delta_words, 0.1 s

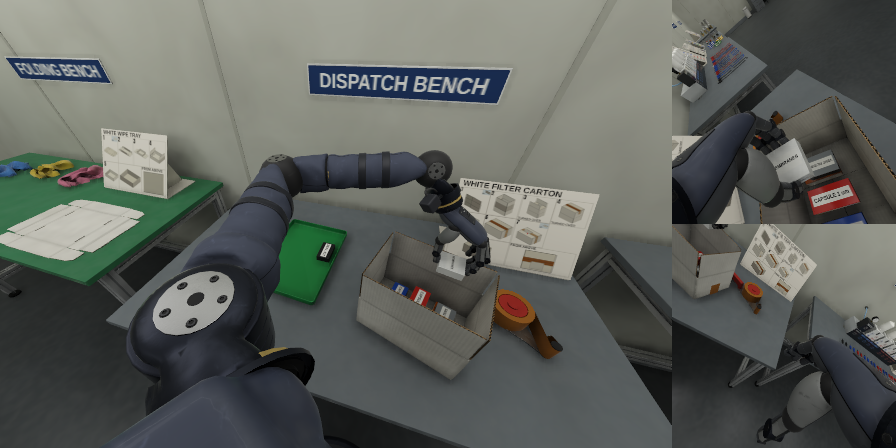R 489 286 -213, 0 100 0, 39 0 92, 96, tips 15 -12 123, 21 105 124, 4 106 125, -12 106 121, -28 104 102. L 267 392 336, -5 99 -9, -88 0 48, 49, tips 15 -12 124, 21 -76 125, 4 -77 125, -13 -77 121, -27 -72 109. Base. Head 53 39. Camera 1414, 0 63 77, 100 0 0

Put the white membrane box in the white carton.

R right 0t500500500i500500500r500500500l500500500 L right 25 down 2 near 22 cw 6 close 15t500479497i500512498m500507498r500503500 B500500500 E500500
